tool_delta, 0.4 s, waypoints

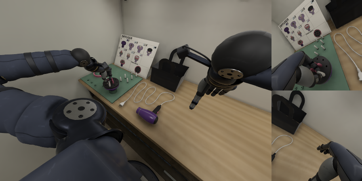R 241 260 227, 0 100 0, 76 0 65, 96, tips 15 -12 123, 21 106 124, 4 106 125, -13 107 122, -28 104 102. L -171 360 450, 0 100 0, -38 0 -92, 0, tips 16 -37 124, 16 -56 125, 7 -45 63, -10 -43 56, -22 -41 51. Base. Head 49 44. Camera 495, 0 70 71, 100 0 0

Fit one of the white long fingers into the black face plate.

R500500500 L500501503500500500500t501491497i502510496m500500501r500500500l501500500 B500500500
